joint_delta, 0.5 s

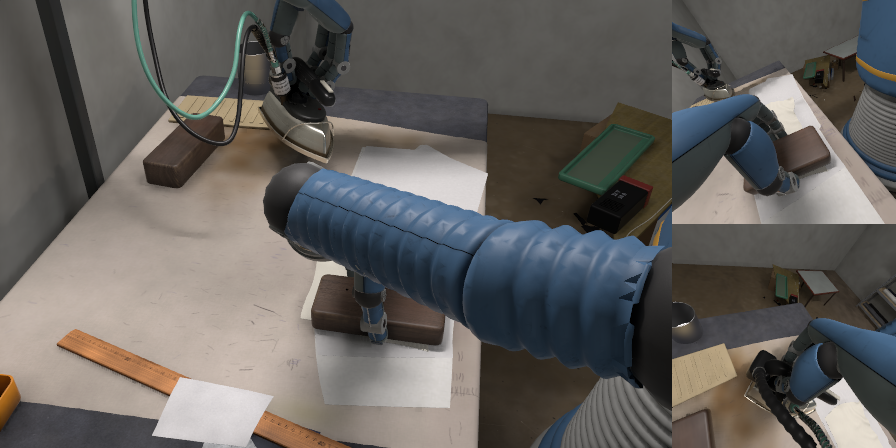R joints 107 4 48 34 -58 -105 163, 837 -255 963, 23 9 -97, -76 -61 -24, 0, tips 31 64 194, 37 93 198, 8 87 199, -23 92 194. L joints 99 46 67 91 -44 -57 -60, 606 191 834, -18 -3 -98, -2 100 -2, 82, tips 27 -20 198, 37 -127 200, 7 -128 199, -22 -129 193. Torso joints 190. Camera 532 898 1497, 16 -79 -60, -98 -19 0

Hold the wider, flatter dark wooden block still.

R501501504489504492490500t499521491i499488496m500491495r501494497 L500501500502499502500485t501463494i500521498m500512498r500505499
